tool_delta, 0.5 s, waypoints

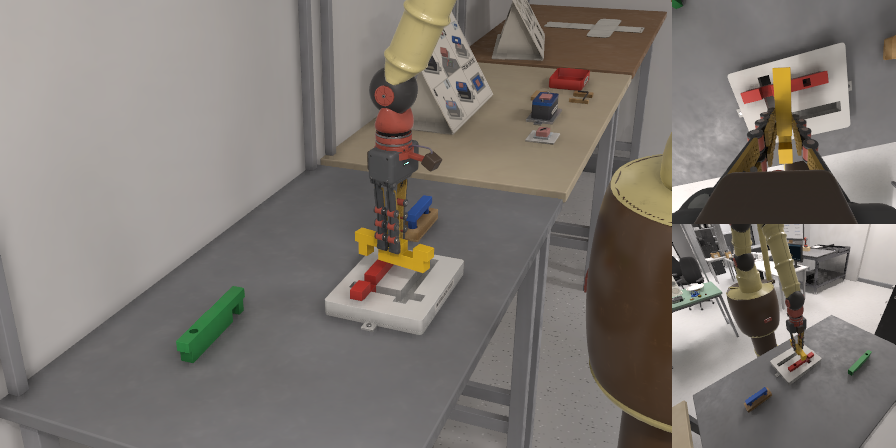R 88 682 1409, 1 100 0, 60 0 80, 23. Base. Camera 811, -1 42 91, 100 3 0

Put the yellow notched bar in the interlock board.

R497473522500501477477 B500501500
